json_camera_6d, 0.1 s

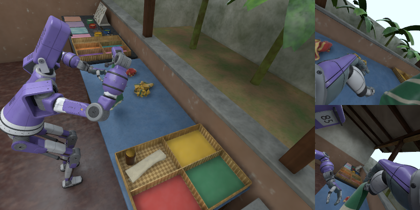R -268 -292 1086, -30 16 94, -16 -98 11, 0, tips 16 43 122, 21 56 125, 4 57 124, -13 53 122. L -427 -212 1434, 56 81 -18, -74 38 -56, 45, tips 14 -17 124, 21 -77 125, 4 -77 125, -12 -77 122. Base. Camera 1025, 11 -74 -66
{"right": {"position": [-0.268, -0.292, 1.086], "rotation": [-0.940, 0.121, -0.320, -0.165, -0.980, 0.113], "gripper": 0.000, "thumb": [0.016, 0.043, 0.122], "index": [0.021, 0.056, 0.125], "middle": [0.004, 0.057, 0.124], "ring": [-0.013, 0.053, 0.122]}, "left": {"position": [-0.427, -0.212, 1.434], "rotation": [0.386, -0.442, -0.810, -0.737, 0.381, -0.559], "gripper": 0.045, "thumb": [0.014, -0.017, 0.124], "index": [0.021, -0.077, 0.125], "middle": [0.004, -0.077, 0.125], "ring": [-0.012, -0.077, 0.122]}, "base": [0.000, 0.000, 0.000]}

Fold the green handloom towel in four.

{"right": {"position": [-0.269, -0.291, 1.085], "rotation": [-0.906, 0.190, -0.378, -0.238, -0.967, 0.085], "gripper": 0.000, "thumb": [0.016, 0.050, 0.119], "index": [0.021, 0.050, 0.122], "middle": [0.004, 0.056, 0.123], "ring": [-0.013, 0.053, 0.122]}, "left": {"position": [-0.427, -0.212, 1.434], "rotation": [0.386, -0.442, -0.810, -0.737, 0.381, -0.559], "gripper": 0.045, "thumb": [0.015, -0.017, 0.124], "index": [0.021, -0.077, 0.125], "middle": [0.004, -0.077, 0.125], "ring": [-0.012, -0.078, 0.122]}, "base": [0.000, 0.000, 0.000]}
